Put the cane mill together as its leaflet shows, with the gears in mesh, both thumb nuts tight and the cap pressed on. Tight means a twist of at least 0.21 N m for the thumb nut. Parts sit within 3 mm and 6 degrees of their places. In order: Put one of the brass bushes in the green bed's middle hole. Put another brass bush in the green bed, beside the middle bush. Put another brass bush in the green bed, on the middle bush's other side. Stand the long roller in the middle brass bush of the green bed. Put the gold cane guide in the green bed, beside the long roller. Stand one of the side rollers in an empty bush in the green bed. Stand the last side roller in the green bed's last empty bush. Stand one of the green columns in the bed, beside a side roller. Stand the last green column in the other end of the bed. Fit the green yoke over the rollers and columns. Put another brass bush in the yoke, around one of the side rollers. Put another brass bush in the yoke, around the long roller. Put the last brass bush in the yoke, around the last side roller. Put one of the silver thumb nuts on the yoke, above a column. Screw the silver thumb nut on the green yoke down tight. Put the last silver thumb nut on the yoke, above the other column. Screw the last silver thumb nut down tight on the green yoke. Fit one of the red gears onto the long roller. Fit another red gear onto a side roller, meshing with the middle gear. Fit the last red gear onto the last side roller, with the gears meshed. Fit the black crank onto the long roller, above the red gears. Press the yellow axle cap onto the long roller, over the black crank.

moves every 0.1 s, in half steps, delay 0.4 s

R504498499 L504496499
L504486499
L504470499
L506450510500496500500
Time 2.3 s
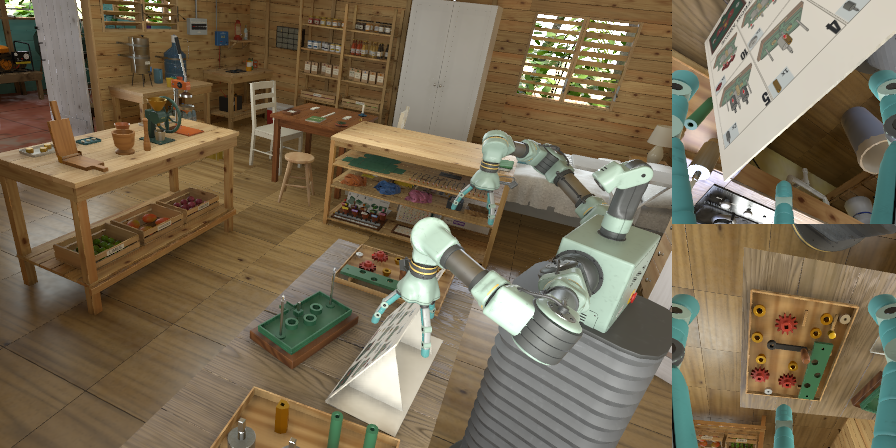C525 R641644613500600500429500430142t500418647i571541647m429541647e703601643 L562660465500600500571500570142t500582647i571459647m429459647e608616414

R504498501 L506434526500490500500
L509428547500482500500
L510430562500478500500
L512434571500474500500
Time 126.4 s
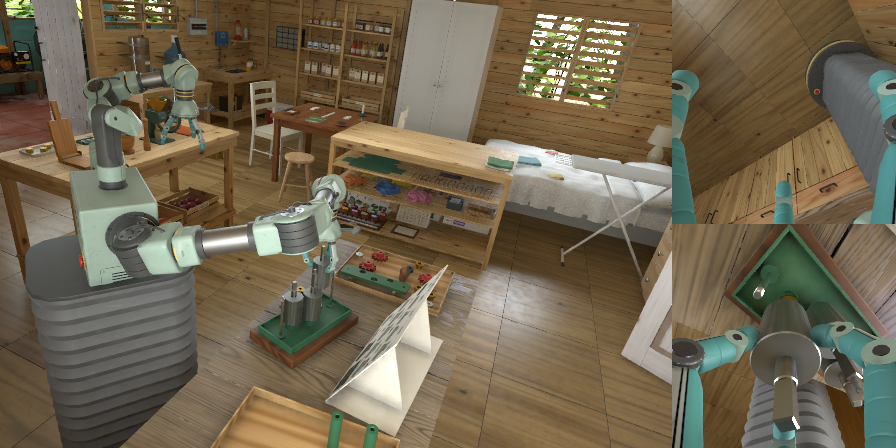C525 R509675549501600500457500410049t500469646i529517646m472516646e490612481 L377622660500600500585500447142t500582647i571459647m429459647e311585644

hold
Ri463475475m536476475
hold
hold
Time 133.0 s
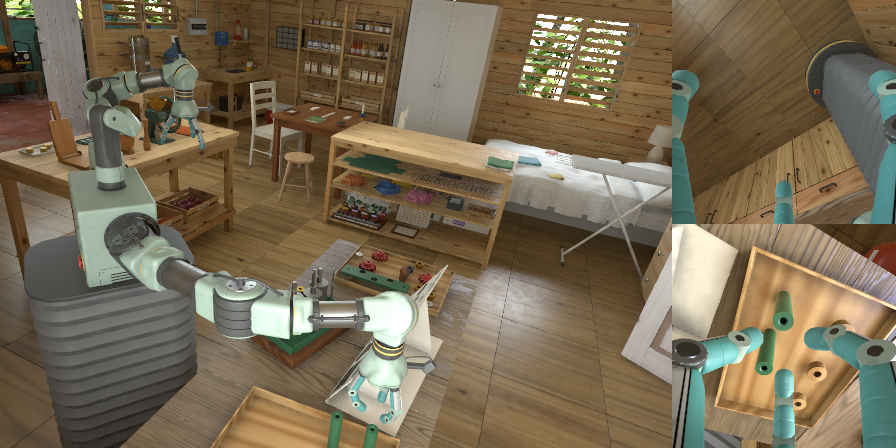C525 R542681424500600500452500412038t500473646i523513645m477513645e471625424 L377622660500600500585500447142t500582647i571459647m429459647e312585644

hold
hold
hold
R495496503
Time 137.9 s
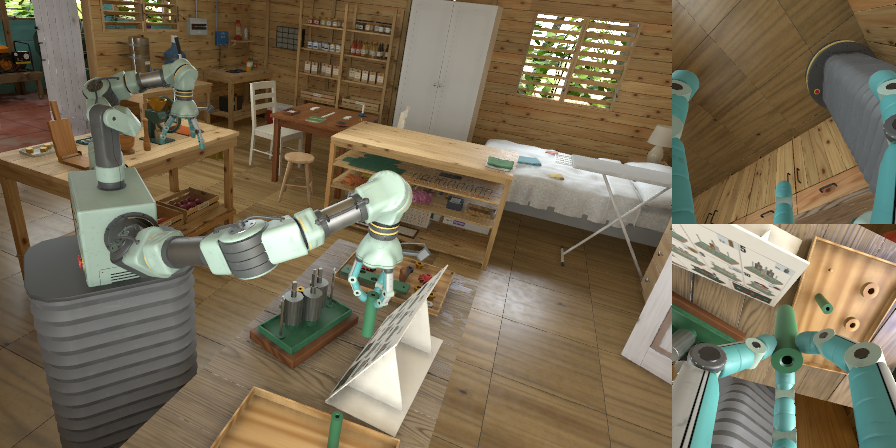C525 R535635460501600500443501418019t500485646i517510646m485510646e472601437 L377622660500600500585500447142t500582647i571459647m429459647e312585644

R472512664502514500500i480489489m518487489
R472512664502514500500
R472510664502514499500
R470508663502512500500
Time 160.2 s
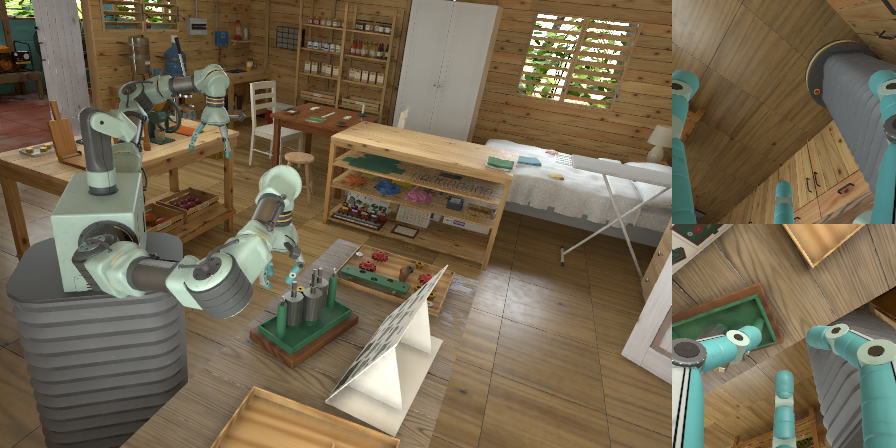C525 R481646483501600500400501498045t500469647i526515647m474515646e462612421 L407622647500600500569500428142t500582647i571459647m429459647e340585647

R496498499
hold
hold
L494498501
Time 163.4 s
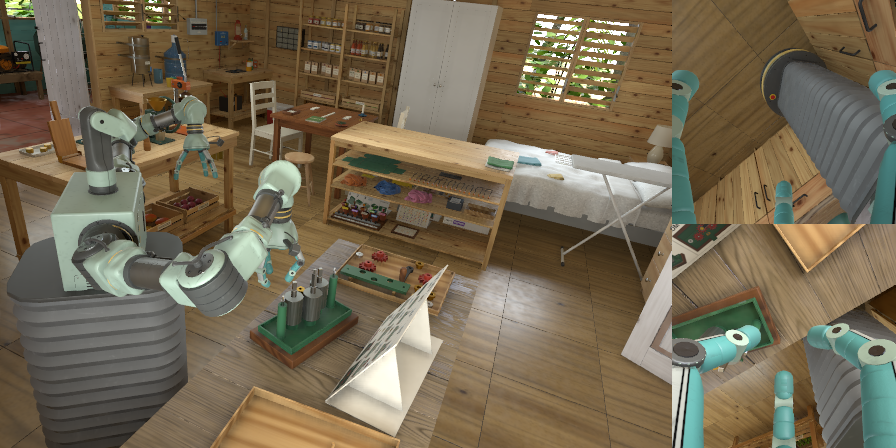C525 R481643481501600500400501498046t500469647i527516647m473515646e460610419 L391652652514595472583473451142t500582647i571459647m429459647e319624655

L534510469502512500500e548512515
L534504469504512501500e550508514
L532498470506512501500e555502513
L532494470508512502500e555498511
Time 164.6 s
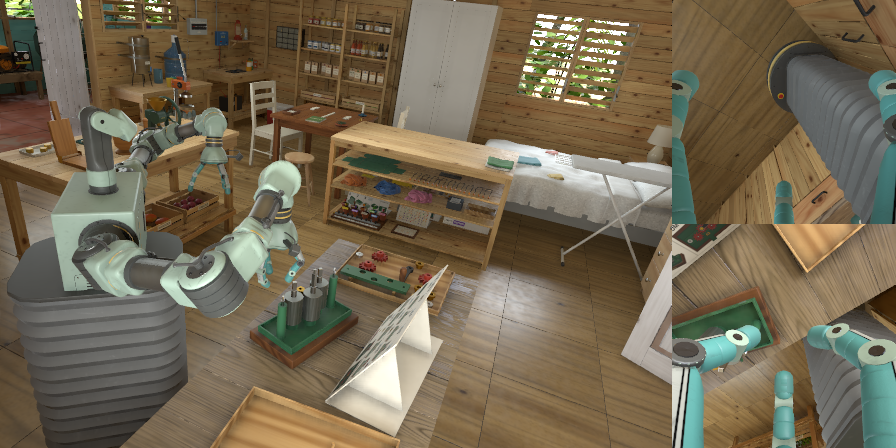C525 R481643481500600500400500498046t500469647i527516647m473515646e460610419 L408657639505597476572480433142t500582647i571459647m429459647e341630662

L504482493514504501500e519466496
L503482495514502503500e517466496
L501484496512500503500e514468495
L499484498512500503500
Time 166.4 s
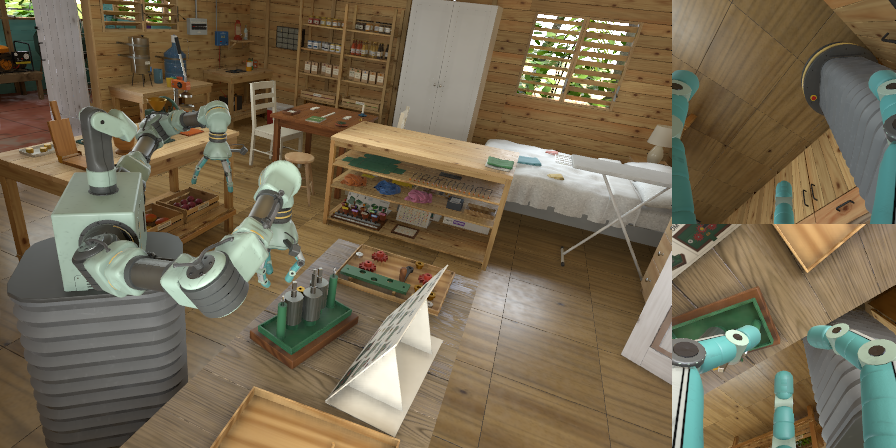C525 R481643481501600500400501498046t500469647i527516647m473515646e460610419 L411649637500600499569500428142t500582647i571459647m429459647e349614661

B500506492
B501512484
B502518476
B502525469
B502531461
B503537454
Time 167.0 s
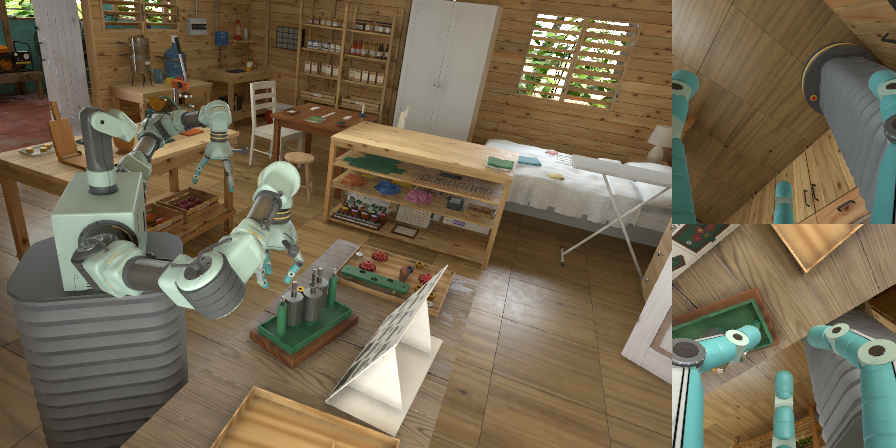C525 R480643480500600500400500500046t500469647i527516647m473515646e459610419 L413649637500600500568500427142t500582647i571459647m429459647e350614662

B505542447
B505546441
B506550434
B507555429
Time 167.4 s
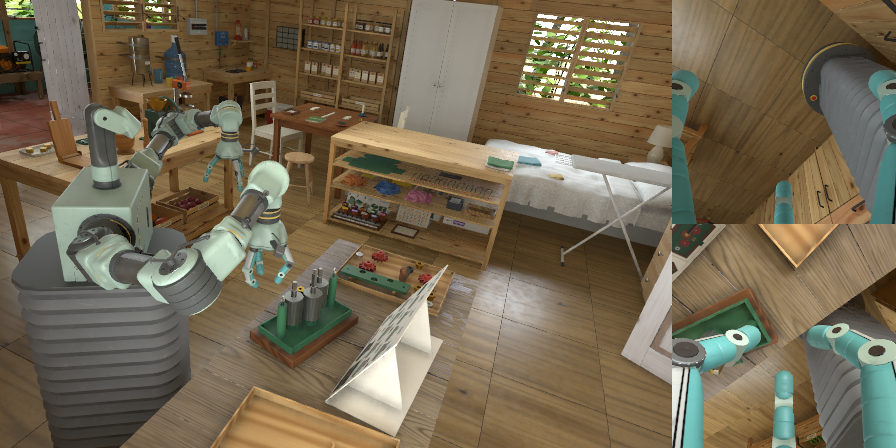C525 R474643480500600500400500509046t500469647i527516647m473515646e448610420 L422649643500600500561500421142t500582647i571459647m429459647e361614672

B508559425
B508562421
B508564418
B508566415
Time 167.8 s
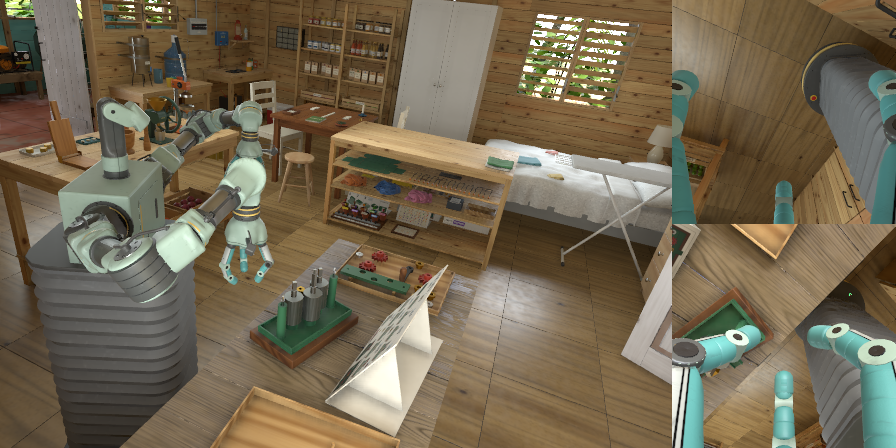C525 R460643480501600500404501529046t500469647i527516647m473515646e422610428 L442649650500600500544500410142t500582647i571459647m429459647e391614692

B509567413
B509568412
B509569412
B509569412
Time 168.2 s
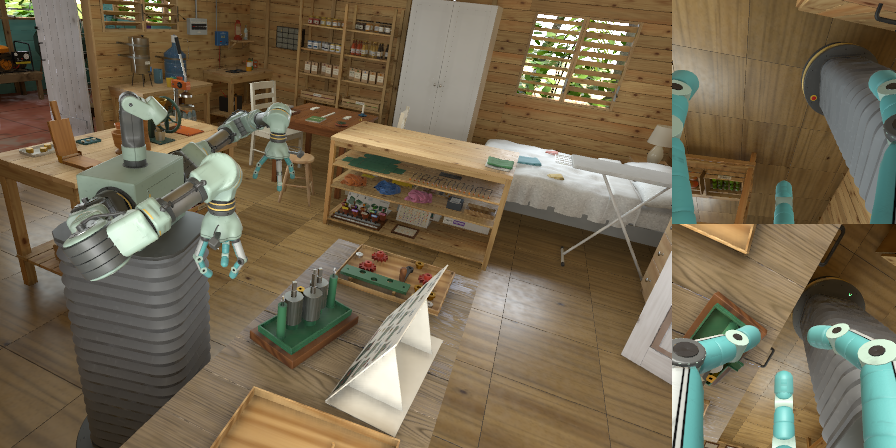C525 R445643485500600500414501551046t500469647i527516647m473515646e396610443 L467649655499600500522500402142t500582647i571459647m429459647e427614707

B510567413
B509565416
B508564419
B508561422
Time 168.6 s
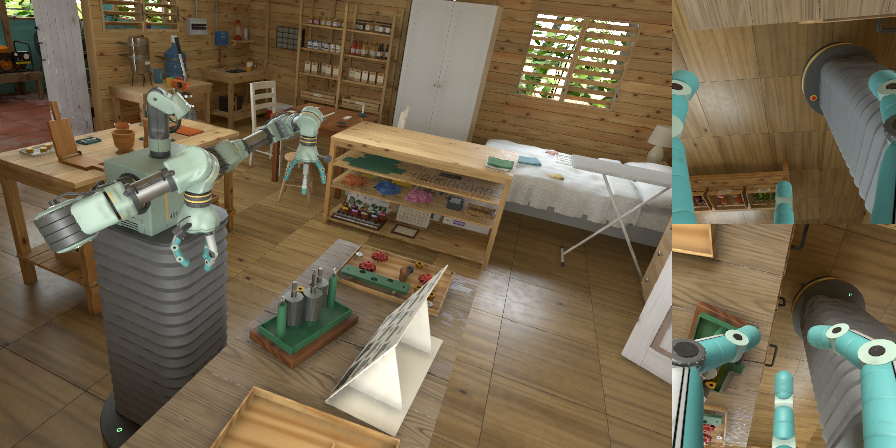C525 R433643492500600500427501568046t500469647i527516647m473515646e378610459 L492649653499600500499500400142t500582647i571459647m429459647e459614712

B508558426
B506554431
B505550436
B505545442
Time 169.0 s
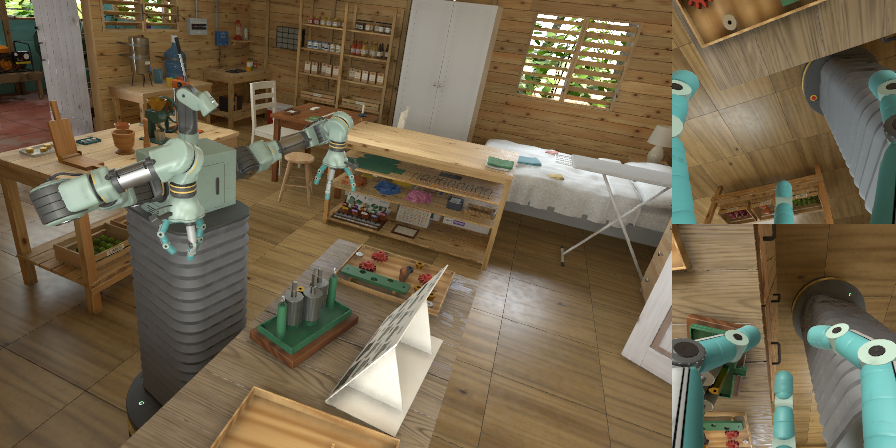C525 R422643503500600499446501584046t500469647i527516647m473515646e360610484 L517649645499600500476500403142t500582647i571459647m429459647e500614710

B505540448
B503535455
B502529463
B502523471
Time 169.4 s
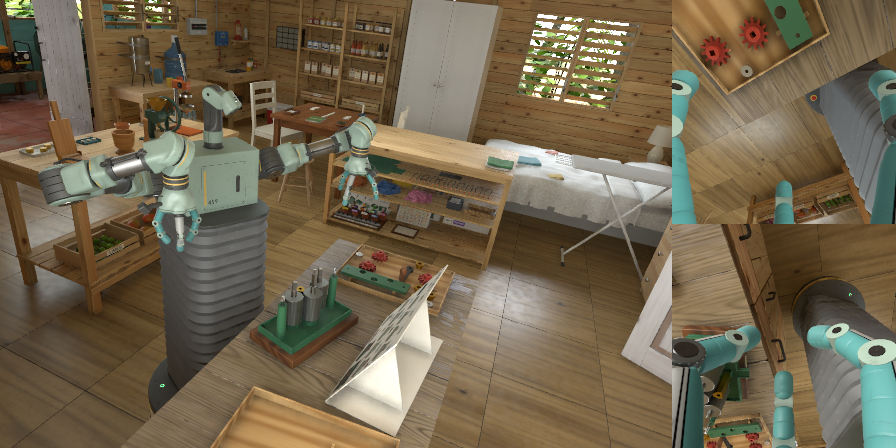C525 R414643514500600499463501593046t500469647i527516647m473515646e349610508 L536649634499600500457500410142t500582647i571459647m429459647e532614701

B502517478
B501511486
hold
hold
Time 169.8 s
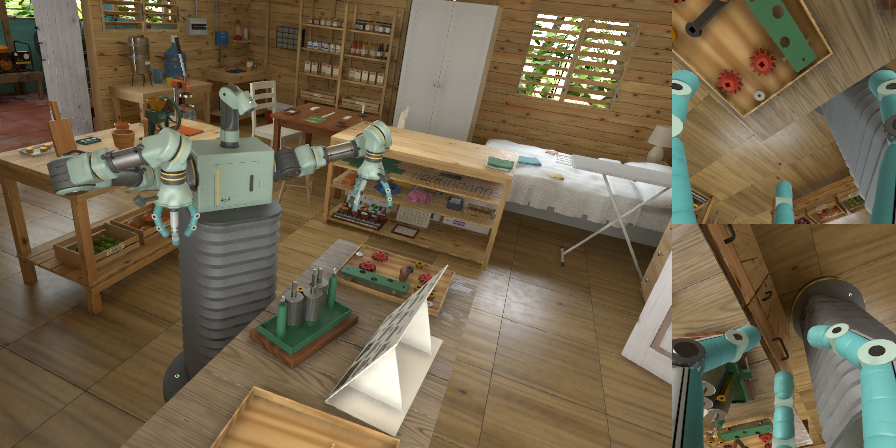C525 R411643521500600499475501597046t500469647i527516647m473515646e345610525 L546650625499600500446500416142t500582647i571459647m429459647e552614692

hold
hold
hold
hold
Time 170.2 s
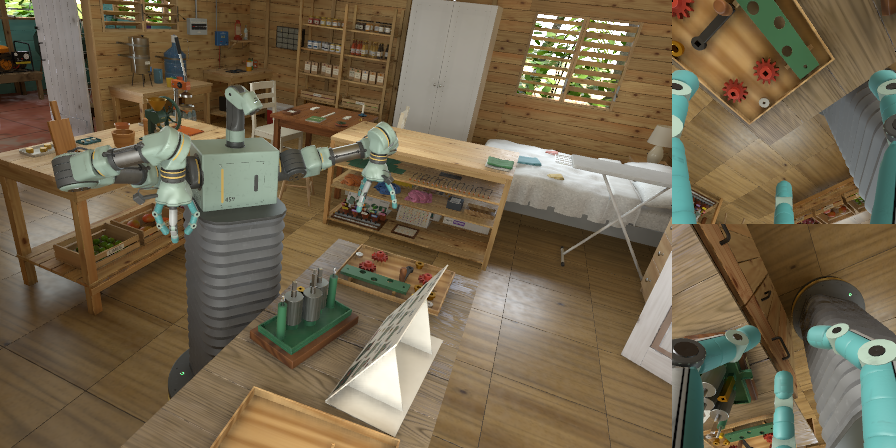C525 R410643523500600499478501598046t500469647i527516647m473515646e344610530 L549649623499600500444500417142t500582647i571459647m429459647e559614688

L503512497500472500500t500497501i496502502m504502502
L506526491500444500500t500492503i489506504m511506504
L510540484500412500500t500496501i497502501m503502501
L513548480500394500500t500490503i487508504m513508504
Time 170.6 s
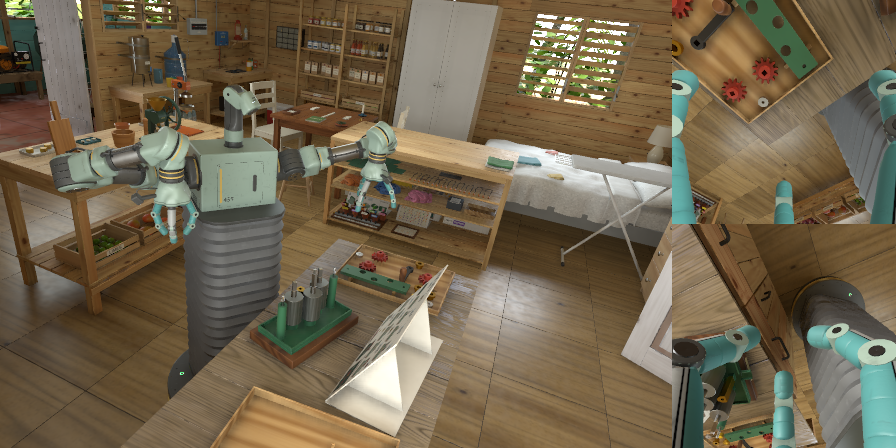C525 R410643523500600499478501598046t500469647i527516647m473515646e345610530 L548649623500600500444500417142t500582647i571459647m429459647e559614688

L514552477500382500500t500502498i503498497m497498497
L514554477500380498500t500501498i502499497m498499497
L516554477500380498500t500501497
L516552477500380498500t500496499i499500498m500500498
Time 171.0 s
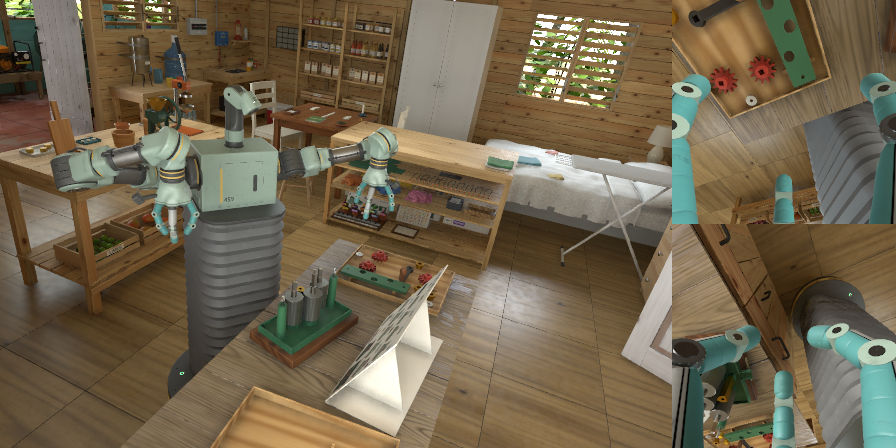C525 R410643523500600499478501598046t500469647i527516647m473515646e345610530 L550654621499600500477500403134t500576649i565463649m435463649e560616687

L516552477500378500500t500494499i497502499m503502499e507516481
L516554477500378500500t500494500i496502500m504502500
L513554478498380500500i496503500m505503500
L513554478499380498500t500494500i495503500m505503500
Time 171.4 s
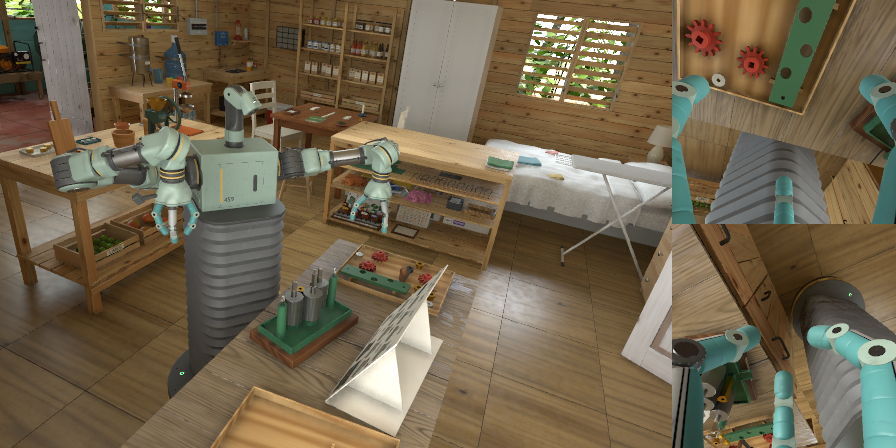C525 R410643523500600499478501598046t500469647i527516647m473515646e345610530 L553665616500600501549501413133t500574647i565463647m435463647e561621684

L513554478500380498500t500499500m504503500
L514554477500380500500t500496500i495503500m505503500
L514552475500380500500t500494500i495503500m505503500
L515552473498380500500t500498500i495503500m505502500e506522475
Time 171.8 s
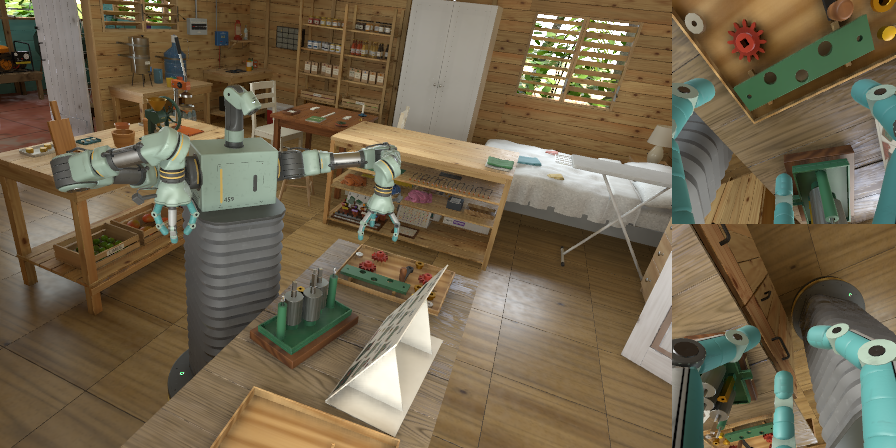C525 R410643523500600499478501598046t500469647i527516647m473515646e345610530 L556675612499600500595501470121t500568647i560466647m441466647e562624681

L514556475500380498500t500499500e505522468
L513560478500386498500t500499500i496502500m505502500e504522472
L510562486500416500500t500497500
L506554493498450500500t500496500
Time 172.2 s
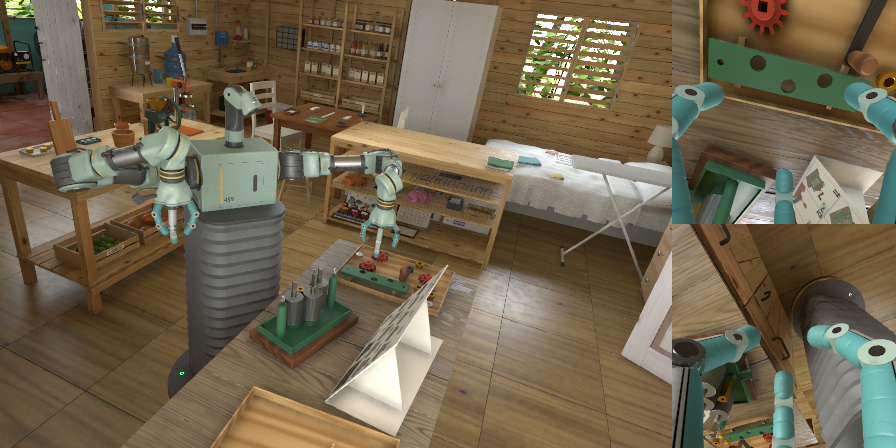C525 R410643523500600499478501598046t500469647i527516647m473515646e345610530 L559685607499600501590500543107t500562647i554469646m446469646e564629678

L500534498498478500500t500496500m501501500
Lt500498500i496503500m504503500
L498500501t500493500i488507500m511507500
Lt500499500i497502500m502501500
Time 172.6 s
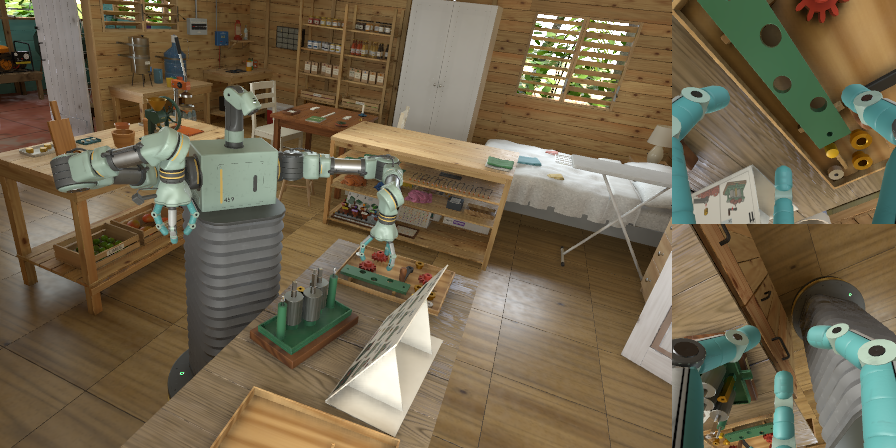C525 R410643522500600499478501598046t500469647i527516647m473515646e345610530 L561696603500600501548500588100t500560647i550471646m451471646e564633674

Li503498500m496498500
Lt500502500
hold
L500498502i502499500
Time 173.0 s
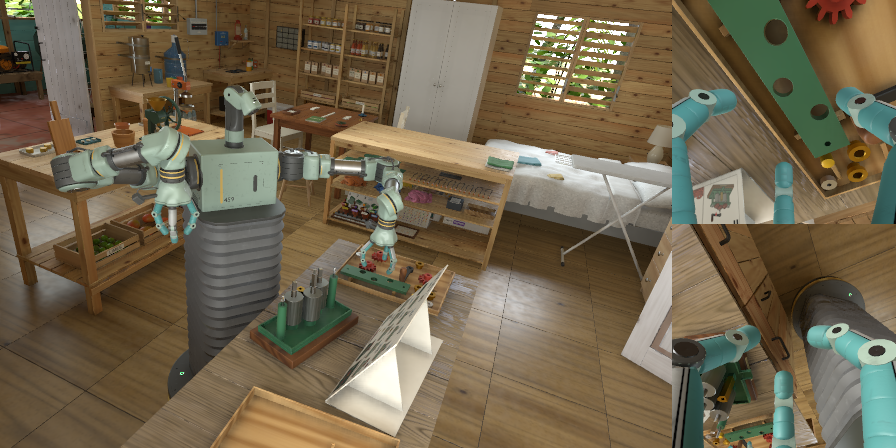C525 R410643523500600499478501598046t500469647i527516647m473515646e345610530 L562700603500600500542500591086t500554647i543475646m458475646e564635673

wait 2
L497514505502500499500
L492532508505498497500
L489556514507498497500
L487568513507498497500
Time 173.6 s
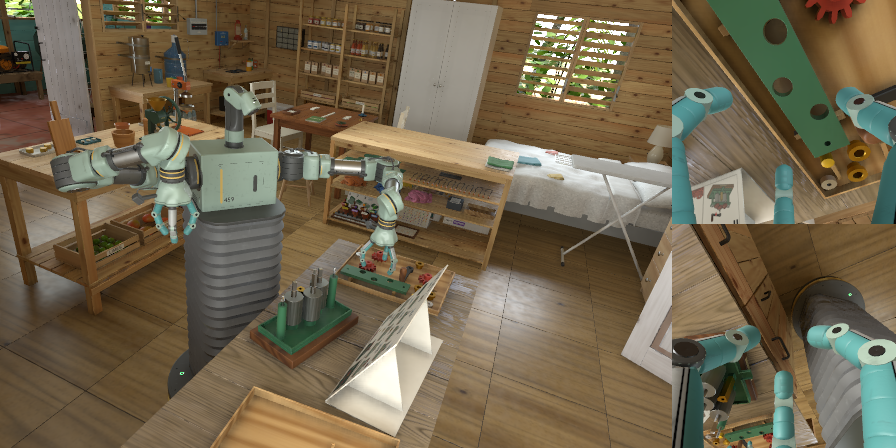C525 R410643523500600499478500598046t500469647i527516647m473515646e345610530 L562700603500600500543500590095t500556647i548472646m452472646e564635673

R498498501 L489568510
L493558504502500499500
L498542501
L498532501
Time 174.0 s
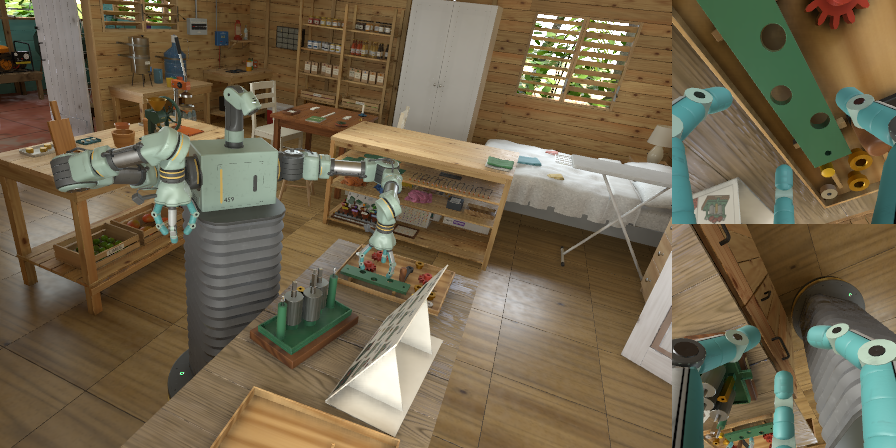C525 R410643523500600499478501598046t500469647i527516647m473515646e345610530 L561705604501600502542497591095t500556647i548472647m452472646e564637673

hold
L498506501
hold
hold
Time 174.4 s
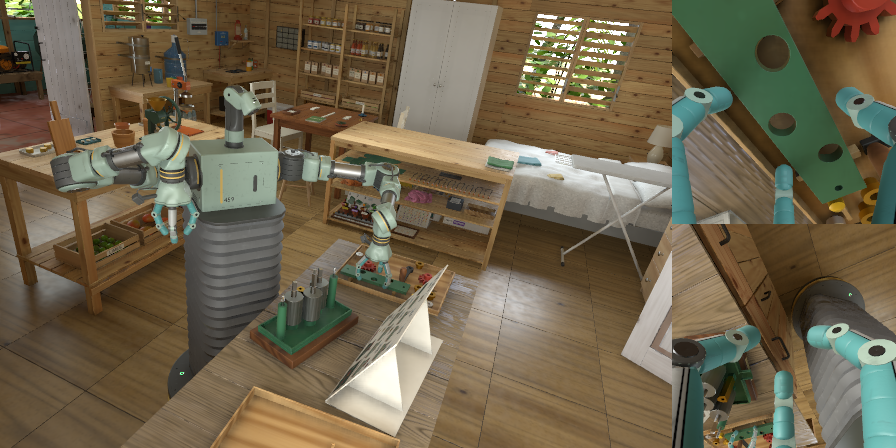C525 R410643523500600499478500598046t500469647i527516647m473515646e345610530 L560716605502600505542495591095t500556647i548472647m452472646e565641671

hold
Lt500495500i495502500m505503500
hold
Li496503500
Lt500496500i496503500m505503500
Lt500496500i496503500
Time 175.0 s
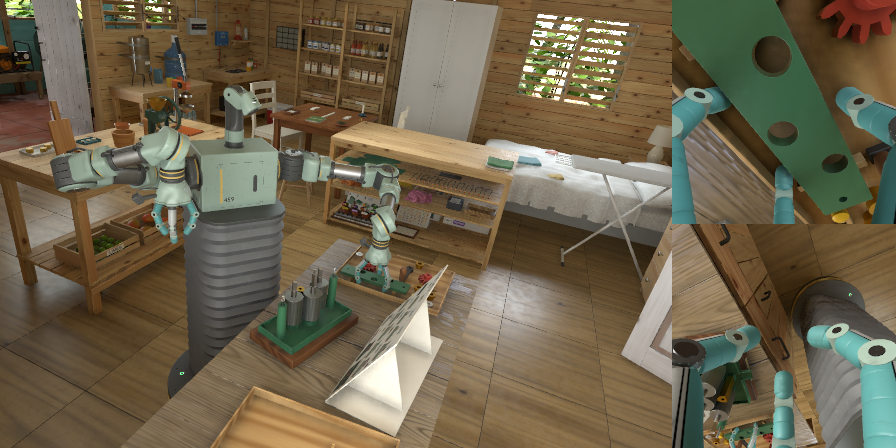C525 R410643523500600499478501598046t500469647i527516647m473515646e345610530 L560719605502600505542495591095t500556647i548472647m452472646e564642671

Lt500495500i496503500m504502500
Lt500495500i496503500m499500500
Lt500501500i496503500
Lt500501500i496503500m499500500
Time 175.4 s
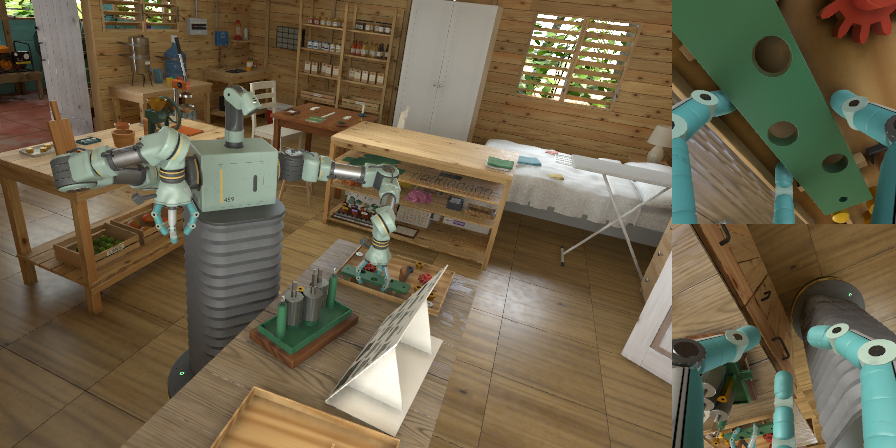C525 R410643523500600499478501598046t500469647i527516647m473515646e345610530 L560719605502600505542495591083t500550647i543475647m458476646e564642671

Li496503500
Li496503500
Li496503500
hold
Li496504500
hold
Li496504500
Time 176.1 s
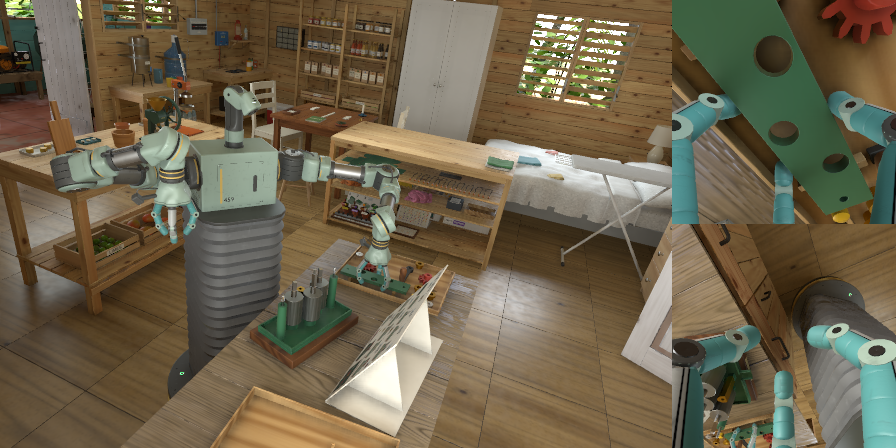C525 R410643522500600499478500598046t500469647i527516647m473515646e345610530 L560719605502600505541495591079t500549647i538476647m458476646e564642671

hold
Li496504499
hold
hold
Li496505500
hold
hold
Li496505499
hold
Li496505499
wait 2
Li499503499
Lt500490499i488509497m512507499
Lt500477495i473518489m528516492
Lt500466489i461526478m540523482
Lt500465488i469526480m531523484
Lt500459485i478528484m520524488
Lt500461487i489528490m508524494
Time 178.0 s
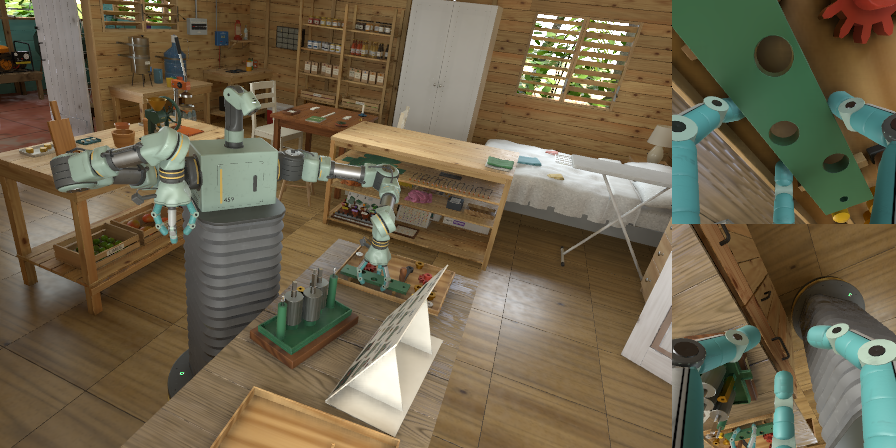C525 R410643522500600499478500598046t500469647i527516647m473515646e345610530 L560719605502600505541495591074t500548647i534477647m460477646e564642671

Li490529490
Li491530489m507526493
Li491531488m506526491
Li492531488m505527491
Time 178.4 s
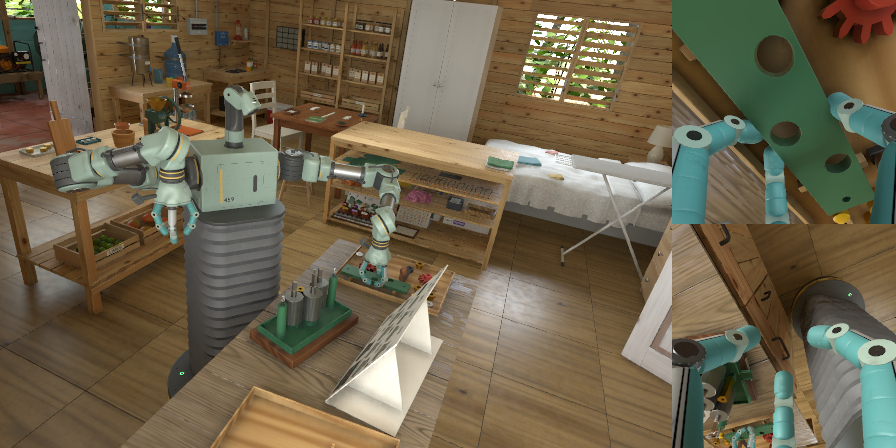C525 R410643522500600500478500598046t500469647i527516647m473515646e345610530 L560719605502600505542495591047t500547646i512480640m484480641e564642670

Lt500460486i493531488m504527492
Li494532489m503527493
L501494504i495532489m502527493
L501486504i497532490m501527493
L501468502i498532490m500527493
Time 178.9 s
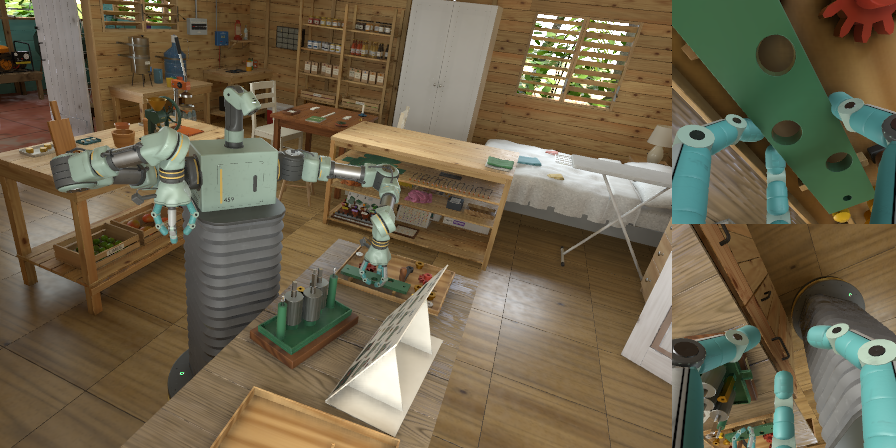C525 R410643522500600500478500598046t500469647i527516647m473515646e345610530 L560719605502600504542495591047t500548646i512481642m484482642e564642671

L499448498500504498500m499527493
L488430489500518498500
L480418481500536498500
L471420473500554500500i500531491
L471428466500562500500e501466461
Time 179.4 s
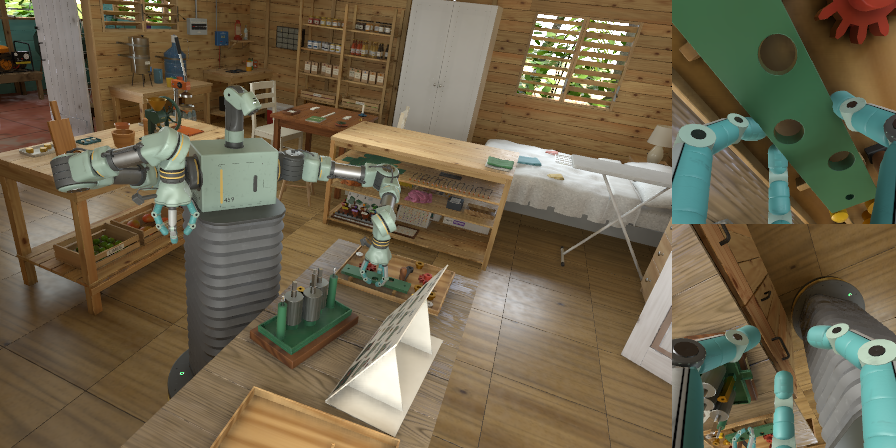C525 R410643522500600499478500598046t500469647i527516647m473515646e345610530 L560718606501600505542495591047t500550646i512483642m482483643e564642671

L469438466500566500500e501468461
L471442466500566500500e499464459
L470442470500566500500e499466463
L470440470500566500500e498464465
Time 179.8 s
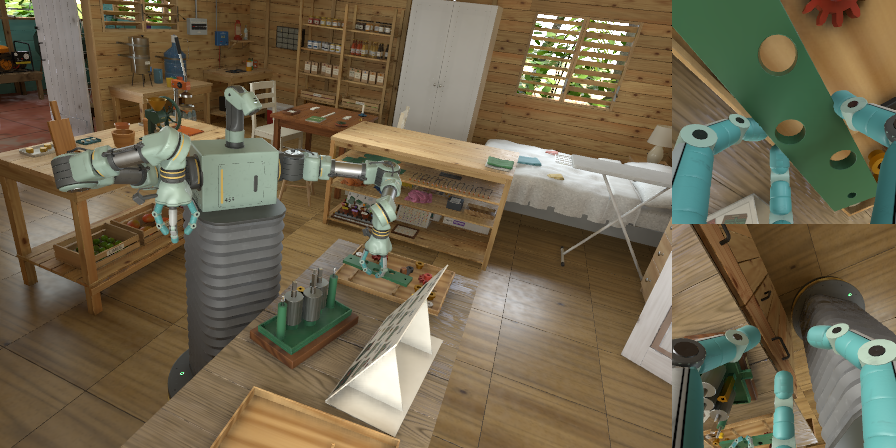C525 R410643523500600499478501598046t500469647i527516647m473515646e345610530 L558707603503600504557495582047t500550646i511483642m481484643e565637670

L470436468500566498500
L471436466500566498500
L471436466500566498500
L472438469500566500500
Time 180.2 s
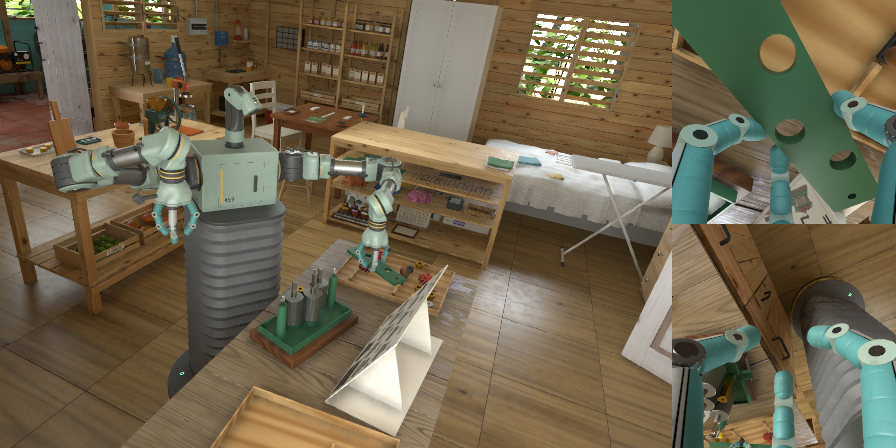C525 R410643522500600499478500598046t500469647i527516647m473515646e345610530 L553697596503600502586496552047t500550646i511483642m481484643e565632664

L472438469500566500500
L472440471500566500500
L470442470500566500500
L472444471500566500500
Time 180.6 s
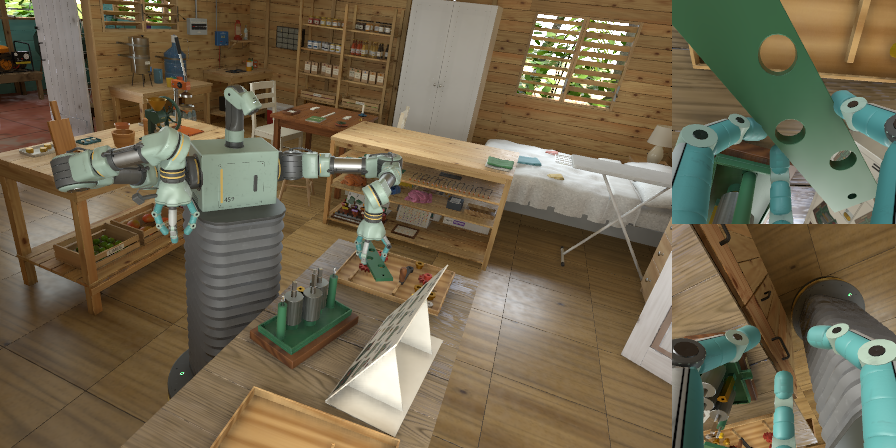C525 R410643523500600499478501598046t500469647i527516647m473515646e345610530 L549688590504600501599496513047t500550646i511483642m481484643e564626658

L472448469498566500500
L472454469498566500500
L472462469498566500500
L472466469500566500500
